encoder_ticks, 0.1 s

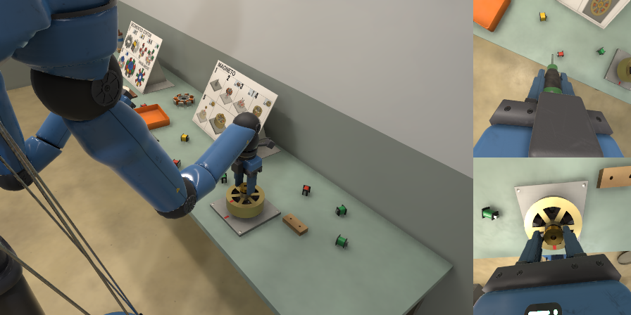R joints -8 18 82 0 -101 -164, 544 -151 105, 0 0 -100, -14 -99 0, 43. L joints 6 -10 136 3 -95 -5, 448 243 242, 52 0 -85, 0 -100 0, 30. Torso joints 795. Base. Camera -134 -668 836, 63 51 -59, 64 -77 1
1958,2258,2984,2049,902,180,43,2118,1936,3595,2087,970,1990,30,795,0,0,2048

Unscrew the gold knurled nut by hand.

1958,2256,2986,2048,901,370,43,2119,1936,3596,2088,970,1990,0,795,0,0,2048
